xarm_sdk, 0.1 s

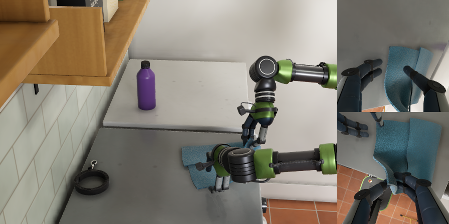R 441 -89 98, 25 7 -97, 43 -90 5, 0, tips 0 -7 144, 12 10 146, -12 10 146. L 557 22 42, 25 -43 -86, 34 -80 50, 45, tips 0 32 146, 12 -30 147, -12 -30 146. Camera 545 1277 970, 10 -87 -49, -99 -11 -1
right.set_servo_cartesian([441.2, -88.6, 98.5, 177.1, -14.9, 26.3])
right.set_gripper_position(0)
right.move_thumb(0.0, -6.5, 143.6)
right.move_index(11.5, 9.9, 145.9)
right.move_middle(-11.5, 9.8, 145.6)
left.set_servo_cartesian([556.6, 21.8, 42.4, 150.0, -3.1, 24.8])
left.set_gripper_position(303)
left.move_thumb(0.0, 31.6, 145.5)
left.move_index(11.5, -30.3, 146.8)
left.move_middle(-11.5, -30.4, 146.5)

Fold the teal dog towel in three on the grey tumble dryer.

right.set_servo_cartesian([442.9, -102.8, 111.9, 177.1, -14.8, 26.3])
right.move_thumb(0.0, 1.8, 139.9)
right.move_index(11.5, 1.5, 142.4)
right.move_middle(-11.5, 3.1, 143.1)
left.set_servo_cartesian([556.6, 21.8, 42.3, 150.0, -3.1, 24.8])
left.set_gripper_position(304)
left.move_thumb(0.0, 31.2, 145.5)
left.move_index(11.5, -30.0, 146.7)
left.move_middle(-11.5, -30.1, 146.4)
